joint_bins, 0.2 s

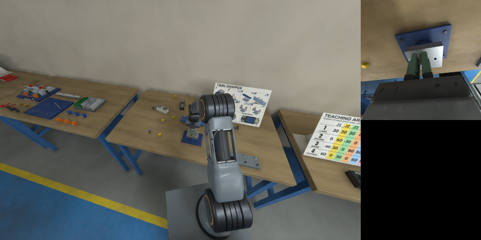R joints 4 43 94 0 43 21, 553 -31 90, 0 0 -100, -41 -91 0, 8. Torso joints 585. Base. Head -10 46. Camera 19 153 764, 68 -12 -72, -17 -98 0

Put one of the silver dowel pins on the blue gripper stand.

128 128 128 128 128 128 66 128 128 128 128 128 128
